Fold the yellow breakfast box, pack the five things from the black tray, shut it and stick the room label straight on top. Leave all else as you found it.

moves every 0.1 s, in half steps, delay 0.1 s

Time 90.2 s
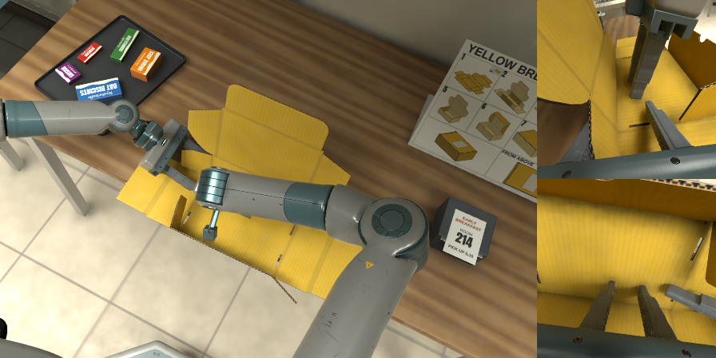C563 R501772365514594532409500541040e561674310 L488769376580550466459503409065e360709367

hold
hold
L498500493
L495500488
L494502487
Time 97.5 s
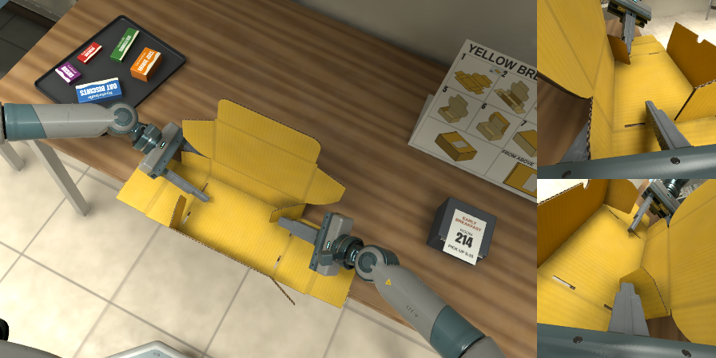C563 R528767354438556555524447581000e605690250 L488770374580549465459501409065e359711366

R494500513500506500500
R499500497500500500500
R504500482500492500500
R514500463500484500500
R527498450500476500500
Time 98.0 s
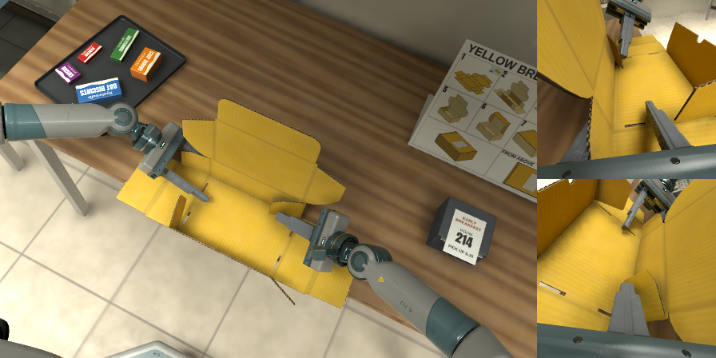C563 R527767355439556556525447581000e605691249 L488770374580549465459501409065e359711366

R543498445500472500500
R552496450502470501500
R560496458502470501500
R562498472502472501500
R548498482500480500500
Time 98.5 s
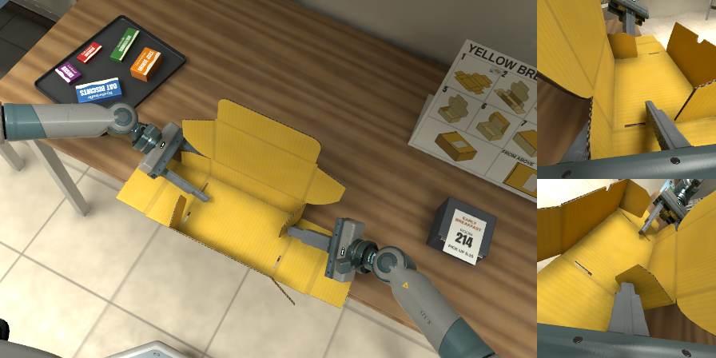C563 R536767346430556544510447584000e606699239 L488770374580549465459501409065e359711366

R528498490500488500500
hold
R503498499
hold
hold
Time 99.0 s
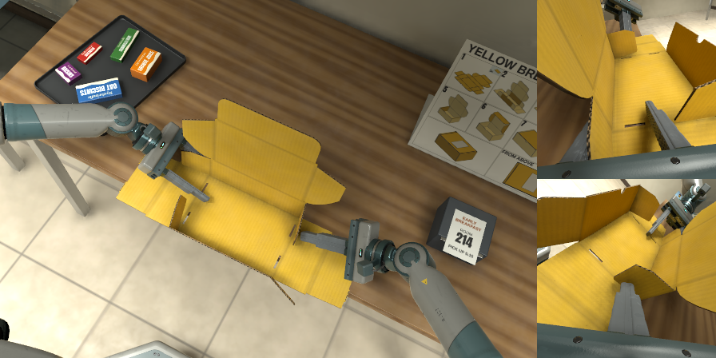C563 R541767344427556539504447584000e606700239 L488770374580549465459501409065e359711366

R525496475500504500500e506490475
R551494452500508500500
R573490429500510500500
R575488417500512500500
R552490410500518500500
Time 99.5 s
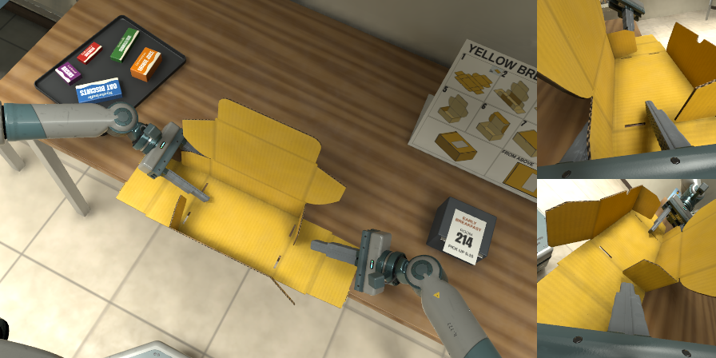C563 R550766336429556542508447584000e608697228 L488770374580549465459501409065e359711366

R521494402500522500500
R490500396500526500500
R468502393500528500500e496466383
R455506391499530502500
R450506394499530502500
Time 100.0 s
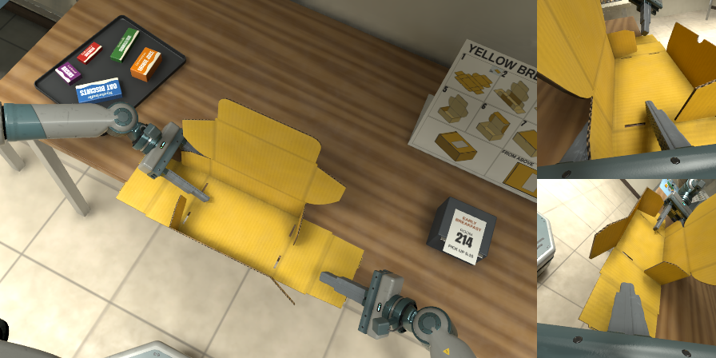C563 R551766318436557552520447582000e609693209 L488770374580549465459501409065e359711366

R450508394499530502500
R452508400500528500500
R456506429500522500500
R460504460502514501500
R465504484500508500500
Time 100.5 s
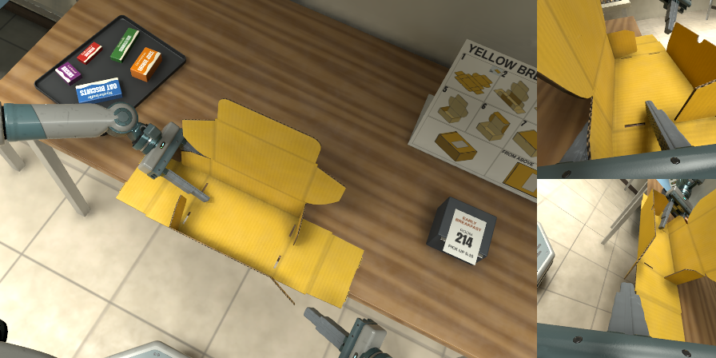C563 R542768299448557564536447577000e606687189 L488770374580549465459501409065e359710366

R468504494500506500500
R467504498
R467502498499504502500
R466504502499506502500e502520513
R463506511
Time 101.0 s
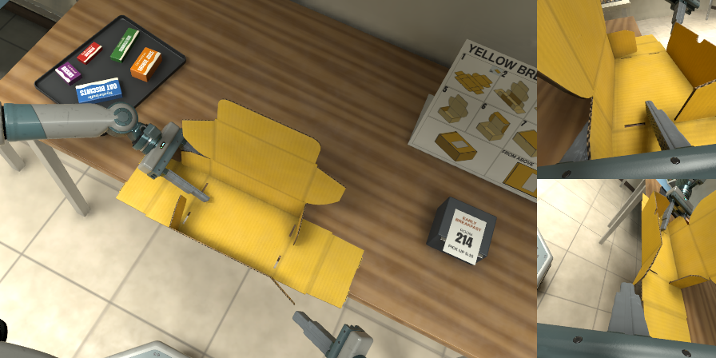C563 R536769299450556565539447576000e606688191 L488770374580549465459501409065e359710366

R457510524500506500500
R453510533
R456512532
R469506524502504501500
hold
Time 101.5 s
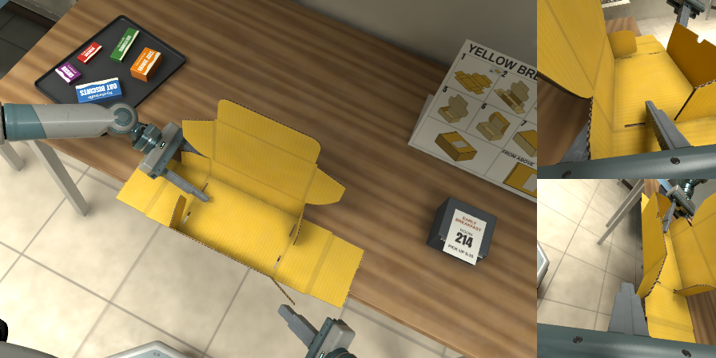C563 R529771303451557566540447575000e606696195 L488770374580549465459501409065e359710366

R492500506
hold
hold
hold
R513494511500496500500
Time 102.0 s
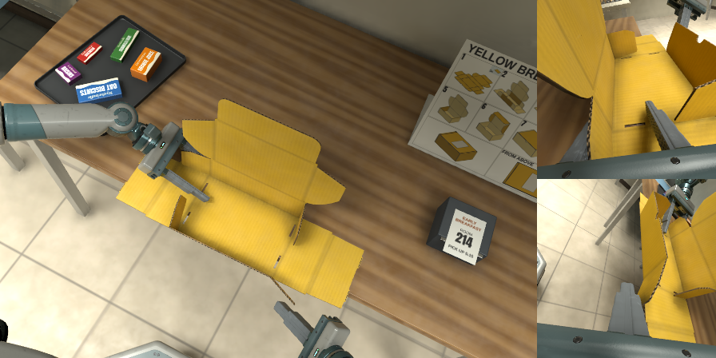C563 R527772304452556567541447574000e606699196 L488770374580549465459501409065e359710366

R527488521500492500500e510470522
R533486528500490500500
R529484528500488500500
R522488524501488498500e512462540
R520488523501488498500
